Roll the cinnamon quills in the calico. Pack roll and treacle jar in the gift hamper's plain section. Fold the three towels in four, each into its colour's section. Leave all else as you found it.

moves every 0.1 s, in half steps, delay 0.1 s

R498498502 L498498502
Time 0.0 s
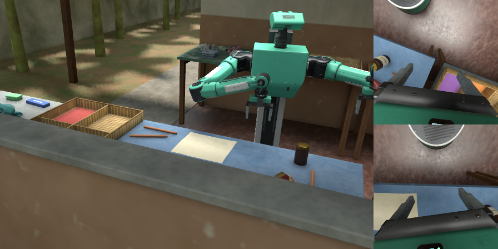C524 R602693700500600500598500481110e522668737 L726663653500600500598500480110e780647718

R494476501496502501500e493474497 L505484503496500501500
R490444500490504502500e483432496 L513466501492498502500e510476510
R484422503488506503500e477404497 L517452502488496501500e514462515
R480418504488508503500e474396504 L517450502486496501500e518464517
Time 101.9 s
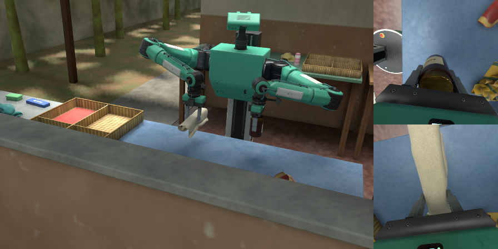C524 R513687681500600500592501461051e452610747 L591686655500600500460500408063e681649667

hold
hold
hold
hold
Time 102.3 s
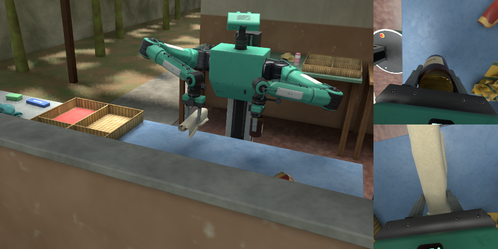C524 R513687681500600500592501461051e452610747 L591686655500600500460500408063e681649667

hold
hold
hold
hold
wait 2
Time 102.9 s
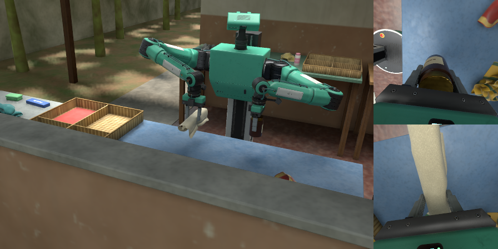C524 R513687681500600500592501461051e452610747 L591686655500600500460500408063e681649667

hold
B500499500
B500497500
B500495500
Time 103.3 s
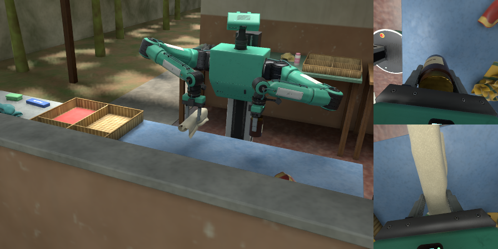C524 R513687681499600500592501461051e451610747 L590686655500600500460500408063e680649668

B500494500
B500493500
B500492500
B500491500
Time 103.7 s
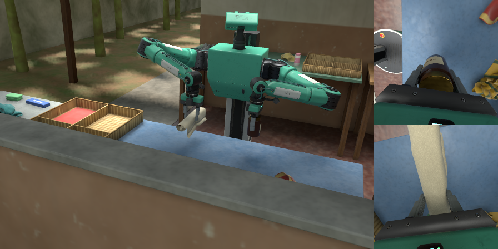C524 R510687682500600500592501461051e449610748 L587686656500600500460500408063e678649669

B500490500
B500490500
B500490500
B500490500
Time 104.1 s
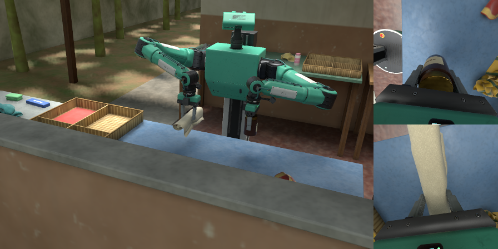C524 R506687684500600500592500461051e445610750 L583686658500600500460500408063e674649671

B500490500
B500492500
B501493500
B501493500
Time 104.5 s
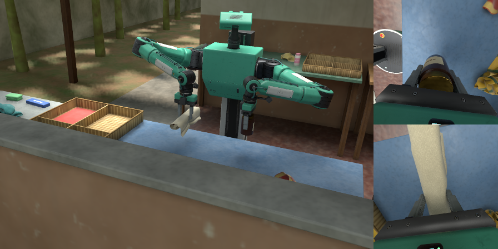C524 R502687685500600500592500461051e441610752 L580686659500600500460500408063e670649672

B500494500
hold
B500498500
hold
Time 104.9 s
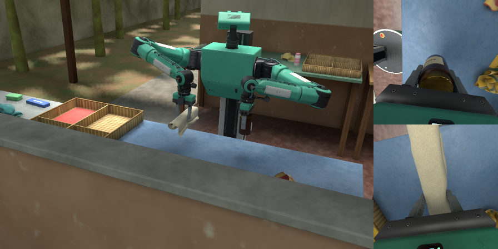C524 R500687686500600500592500461051e439610752 L578686660500600500460500408063e668649673

B500499500
B500498500
B500495500
B500494500
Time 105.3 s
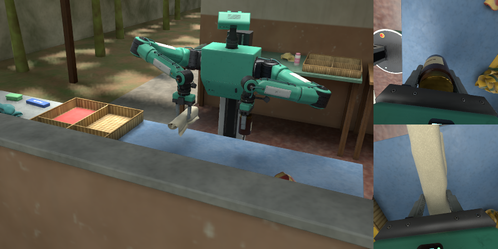C524 R500687686499600500592501461051e438610753 L577686660500600500460500408063e667649673

B500493500
B500492500
B500491500
B500490500
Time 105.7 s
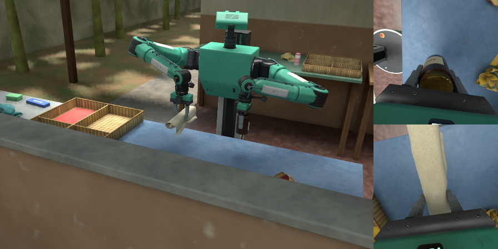C524 R496687688500600500592501461051e435610754 L574686662500600500460500408063e664649675

B500490500
B500490500
B500490500
B500490500
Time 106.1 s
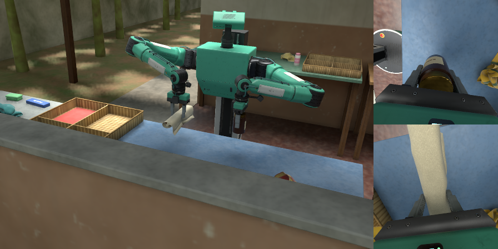C524 R492687689500600500592501461051e431610756 L570686664500600500460500408063e660649676

B500491500
B500493500
B500494500
B500495500
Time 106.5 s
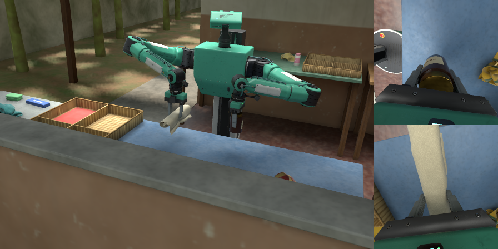C524 R489687691500600500592500461051e428610757 L567686665500600500460500408063e657649678

B500496500
hold
hold
B500499500
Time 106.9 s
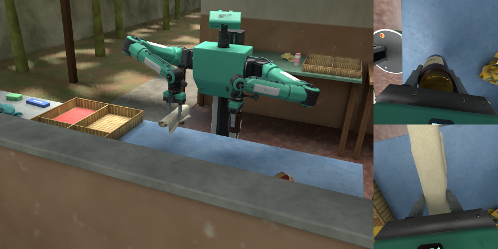C524 R488687691500600500592500461051e427610758 L566686665500600500460500408063e656649678

B500497500
B500495500
B500494500
B501493500
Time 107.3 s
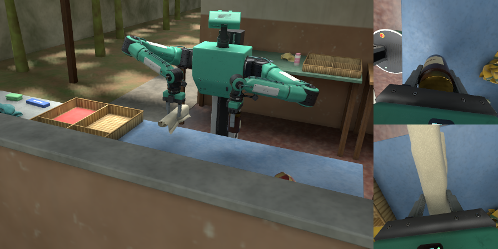C524 R486687692500600500592501461051e425610758 L564686666500600500460500408063e654649679

B501491500
B500490500
B500490500
B500491500
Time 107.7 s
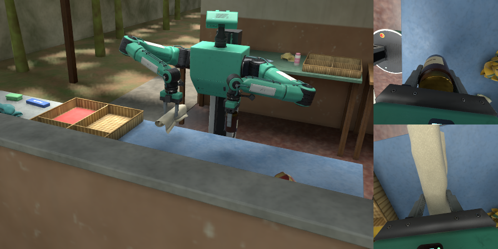C524 R483687693500600500592501461051e422610760 L560686668500600500460500408063e651649680

B500490500
B500490500
B500491500
B500492500
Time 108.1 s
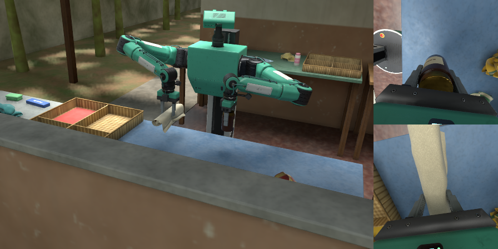C524 R479687695500600500592500461051e418610761 L556686669500600500460500408063e647649682

B500492500
B500493500
B500495500
B500497500
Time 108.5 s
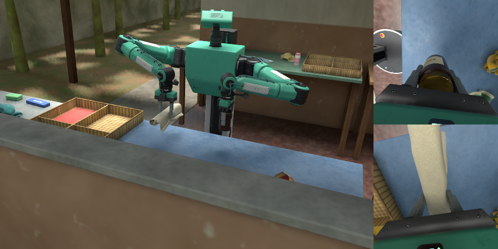C524 R476687696500600500592500461051e415610763 L554686670500600500460500408063e644649683

hold
hold
B500498500
B500497500
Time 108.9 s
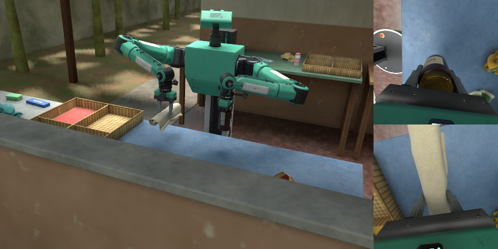C524 R476687696499600500592501461051e414610763 L553686671500600500460500408063e643649683

B500495500
B500494499
B500492500
B500491500
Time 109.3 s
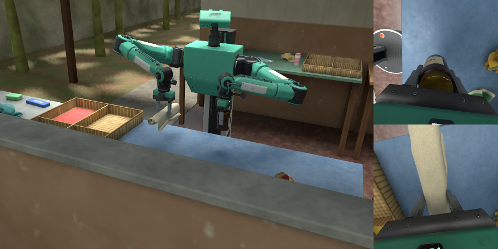C524 R473687698500600500592501461051e412610764 L551686672500600500460500408063e641649684

B500491500
B500490500
B500490500
B500490500
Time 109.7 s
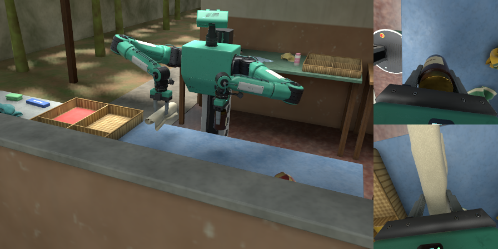C524 R469687699500600500592501461051e408610766 L547686673500600500460500408063e637649686

B500490500
B501491500
B501492500
B500493500
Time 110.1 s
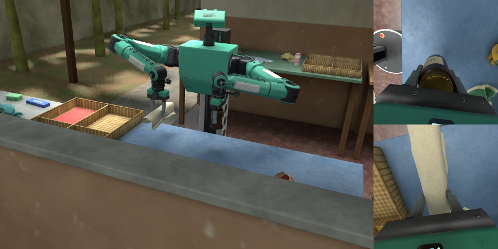C524 R465687701500600500592500461051e404610767 L543686675500600500460500408063e633649687

B500494500
B500495500
B500497500
hold
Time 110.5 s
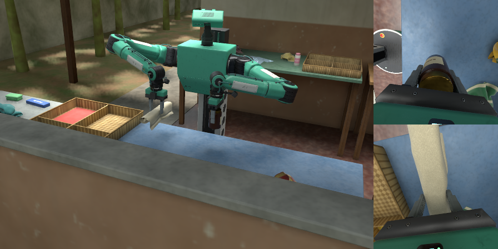C524 R463687702500600500592500461051e402610768 L541686676500600500460500408063e631649688

B500499500
B500498500
B500496500
B500495500
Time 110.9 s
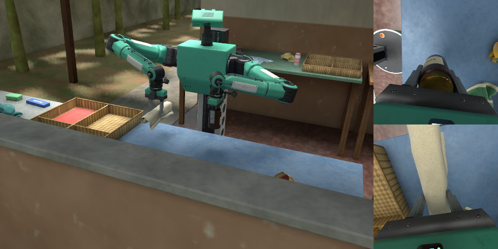C524 R463687702499600500592501461051e402610768 L540686676500600500460500408063e631649689

B500493500
B500492500
B500491500
B500491500
